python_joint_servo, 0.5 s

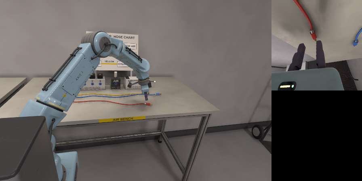R joints 39 45 -16 78 -15 57 37, 458 -498 61, -5 -25 -97, 98 -20 0, 30. Torso joints 472. Base. Camera -322 -207 472, 88 -25 -42, -23 -97 8
arm.servo_j([0.672, 0.794, -0.287, 1.353, -0.260, 0.997, 0.643])
arm.gripper.move(0.030)
torso.move(0.472)
base.move(0.000, 0.000, 0.000)

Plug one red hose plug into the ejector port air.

arm.servo_j([0.698, 0.859, -0.278, 1.350, -0.227, 0.919, 0.655])
arm.gripper.move(0.026)
